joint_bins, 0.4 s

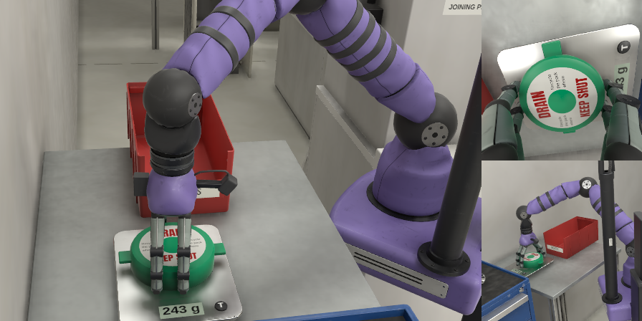R joints -37 43 50 85 -34 69 -34, 262 505 888, 0 0 -100, -59 81 0, 126, tips 19 -71 147, 18 71 147, -18 70 148, -18 -69 148. Torso joints 427. Camera -201 1101 1481, 44 -75 -50, -84 -54 6

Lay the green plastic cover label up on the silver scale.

128 126 129 128 129 130 127 255 128 127 128 128 129 128 128 130 127 128 126 127 128
